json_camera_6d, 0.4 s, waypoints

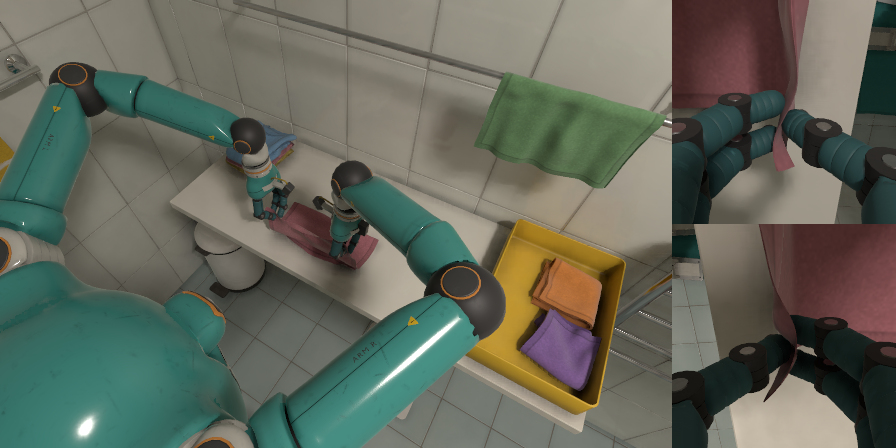R 18 57 863, -4 57 82, 54 -68 50, 0, tips 0 -5 142, 12 6 145, -12 7 145. L -151 -26 932, 10 62 77, -53 69 -49, 0, tips 0 7 144, 12 -8 146, -12 -8 145. Base. Camera 1667, -2 -61 -79
{"right": {"position": [0.018, 0.057, 0.863], "rotation": [-0.842, -0.464, 0.275, 0.537, -0.681, 0.498], "gripper": 0.000, "thumb": [0.000, -0.005, 0.142], "index": [0.012, 0.006, 0.145], "middle": [-0.012, 0.007, 0.145]}, "left": {"position": [-0.151, -0.026, 0.932], "rotation": [0.839, 0.366, -0.402, -0.535, 0.690, -0.488], "gripper": 0.000, "thumb": [0.000, 0.007, 0.144], "index": [0.012, -0.008, 0.146], "middle": [-0.012, -0.008, 0.145]}, "base": [0.000, 0.000, 0.000]}

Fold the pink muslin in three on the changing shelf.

{"right": {"position": [0.028, 0.051, 0.882], "rotation": [-0.839, -0.468, 0.279, 0.538, -0.628, 0.562], "gripper": 0.000, "thumb": [0.000, 0.003, 0.139], "index": [0.012, -0.001, 0.142], "middle": [-0.012, -0.001, 0.142]}, "left": {"position": [-0.142, -0.032, 0.951], "rotation": [0.843, 0.363, -0.397, -0.536, 0.633, -0.559], "gripper": 0.000, "thumb": [0.000, -0.004, 0.139], "index": [0.012, 0.002, 0.142], "middle": [-0.012, 0.001, 0.142]}, "base": [0.000, 0.000, 0.000]}
